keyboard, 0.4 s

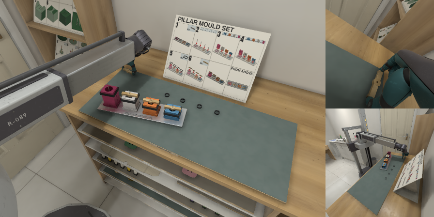R -200 683 900, -1 100 0, -76 -1 65, 37, tips 15 7 122, 15 86 123, 7 33 79, -9 29 72, -16 30 62. Base. Camera 710, -2 74 67, 100 3 0

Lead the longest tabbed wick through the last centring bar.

> r12 x15 middle 0 -1 -5 ring 0 -1 -4 little 0 0 -3
